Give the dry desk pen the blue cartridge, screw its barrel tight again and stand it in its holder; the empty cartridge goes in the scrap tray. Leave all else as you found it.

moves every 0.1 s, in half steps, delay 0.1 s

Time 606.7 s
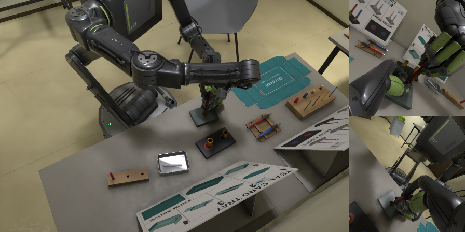C557 R536690395500600500424500565008t515533624i524552626m507560626r490540566l479539560e485639380 L538708397444531424420500559000t515464624i516444626m507456569r490460561l479461555e525717519

Rt501514496i499497498m499493497r500500497l501500497 Lm500500497r500499497l500500498
Rt501510497l501500497
Rm500493497r500500497l501500497 Lm500500497r500499498l500499498
Rm500492497r500500497
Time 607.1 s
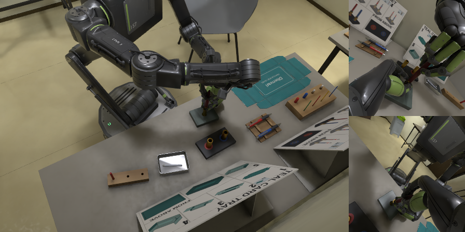C557 R536690395500600500424500565003t516537624i523551624m506559626r490540563l479539557e485639380 L537708397444531424420500559000t515464624i516444626m507456566r490459558l479460553e525717519

Rt500509497l500500498
Rr500501497l500500498 Lm500499498r499499499l500499499
Rt500510497i499497499l500500498
Rm500492496r500501497l500501498
Rl500501498 Lr500499499
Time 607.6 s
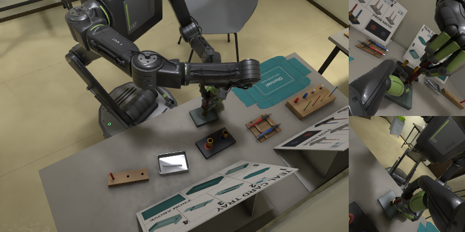C557 R536690395500600500424500565003t516537624i523551624m506559626r490541559l479539554e485639380 L538708397444531424420500559000t515464624i516444626m507455563r490458557l478459551e525717519

hold
Rt499511496r500501498l500501499
hold
R498498501500506500500e500494500
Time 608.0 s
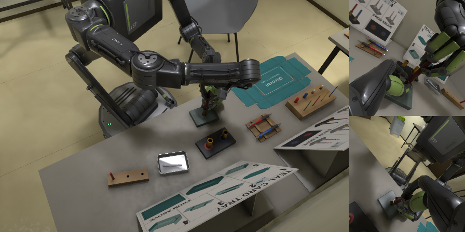C557 R536690395500600500424500565003t515537624i523551624m507558625r490541557l479541552e485639380 L538708397444531424420500559000t515464624i516444626m507455563r490458556l478459551e525717519

R500498500500518500500 Le501492502
R500498500500534500500
R500500500500548500500
R498500501500556500500
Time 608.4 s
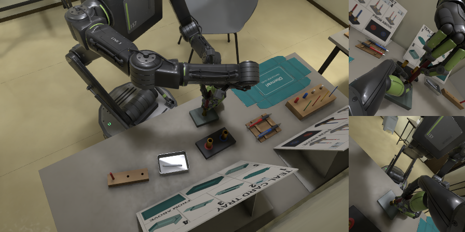C557 R537690395500600500434500575002t515537624i523550624m507559625r490542556l478541551e483638378 L538708397444531424420500559000t515464624i516444626m507455563r490458556l478459551e525716519

R496498501500558500500
R496498501500560500500i500499500m499490496r500501500l500501500
R498498501499560498500
R498498501499558498500e450494468
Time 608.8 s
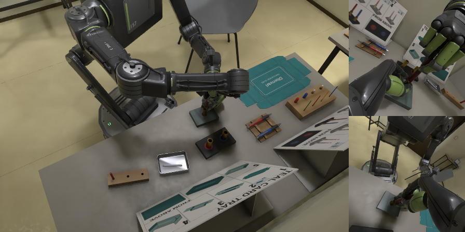C557 R536690395499600500472500596002t515537624i523551624m507559625r490542556l478541551e474639370 L538708397444531424420500559000t515463624i516444626m507455563r490458556l478459551e525716519

R499498502500558500500 Le500500500
R499498502500558500500
R500498500499558498500
R498500501499558498500
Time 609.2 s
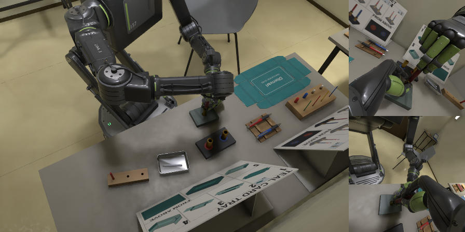C557 R536690395499600499516501599002t515537624i523551625m506559626r490543556l478542551e463637364 L538708397444531424420500559000t515463624i516444626m507455563r490458556l478459551e525716519

R499498502499560498500
R499498502500560500500
R499500502500558500500e462474492
R499500502500558500500
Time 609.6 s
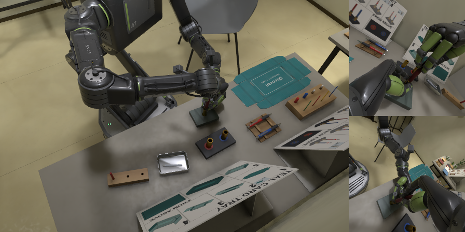C557 R536690395499600499558501581002t515537624i523551625m506559626r490543556l478542551e452634360 L537708397444531424420500559000t515463624i516443626m507455563r490458556l478459551e525716519

R499500502500558500500
R501500502500558500500e483454505
R501500502500560500500
R499498502500560500500
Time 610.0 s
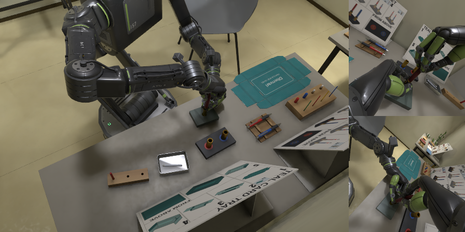C557 R536691395500600500587501549002t515538623i523551625m506559626r490543556l478542551e447626360 L537708397444531424420500559000t516463624i516443626m507455563r490458556l478459551e525717519

R498498501500560500500
R500498500500558500500
R502498501500560500500 Lt501490497i503516494r500499500
R502498501500560500500
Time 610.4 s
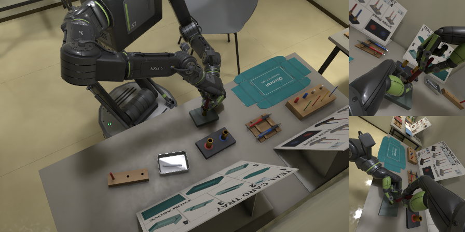C557 R536690395500600500600500506002t515538623i523551625m506559626r490543556l478542551e448615363 L537708396444531424420500560000t516463624i516443626m507455563r490458556l478459551e525716518

R501498502500560500500
R501498502500560500500e538488519
R501500502500560500500
R501500502498558501500
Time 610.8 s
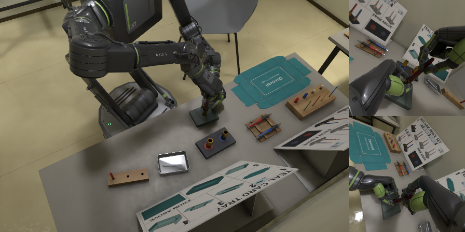C557 R537690395500600501592500461002t515537624i523551625m506559626r490543556l478542551e454612366 L537708396444531424420500559000t516463624i516443626m507455563r490457556l478459551e525716518

R501500502498558501500
R499500502500558500500e550490532
R499500502500558500500
R499500502501560502500
